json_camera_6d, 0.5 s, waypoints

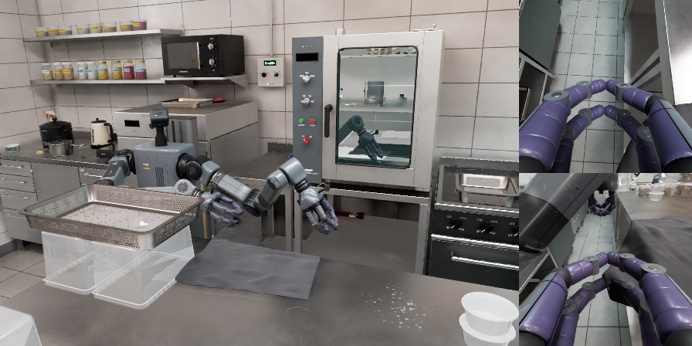R -92 179 1745, 88 40 -27, -39 26 -88, 0, tips 22 -3 176, 22 9 177, -22 13 177, -22 -5 176. L 272 210 1607, 56 83 1, -37 26 -89, 0, tips 22 8 175, 22 -8 176, -22 -9 176, -22 7 175. Camera 705, -3 -96 -27
{"right": {"position": [-0.092, 0.179, 1.745], "rotation": [0.284, -0.877, -0.388, -0.389, 0.264, -0.882], "gripper": 0.000, "thumb": [0.022, -0.003, 0.176], "index": [0.022, 0.009, 0.177], "middle": [-0.022, 0.013, 0.177], "ring": [-0.022, -0.005, 0.176]}, "left": {"position": [0.272, 0.210, 1.607], "rotation": [0.742, -0.491, -0.456, -0.372, 0.264, -0.890], "gripper": 0.000, "thumb": [0.022, 0.008, 0.175], "index": [0.022, -0.008, 0.176], "middle": [-0.022, -0.009, 0.176], "ring": [-0.022, 0.007, 0.175]}}

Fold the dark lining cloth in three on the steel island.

{"right": {"position": [-0.092, 0.179, 1.745], "rotation": [0.284, -0.877, -0.388, -0.389, 0.265, -0.882], "gripper": 0.000, "thumb": [0.022, 0.026, 0.157], "index": [0.022, -0.034, 0.149], "middle": [-0.022, -0.031, 0.149], "ring": [-0.022, 0.035, 0.148]}, "left": {"position": [0.234, 0.216, 1.563], "rotation": [0.670, -0.432, -0.603, -0.557, 0.245, -0.794], "gripper": 0.019, "thumb": [0.022, 0.019, 0.176], "index": [0.022, -0.020, 0.177], "middle": [-0.022, -0.019, 0.176], "ring": [-0.022, 0.019, 0.176]}}
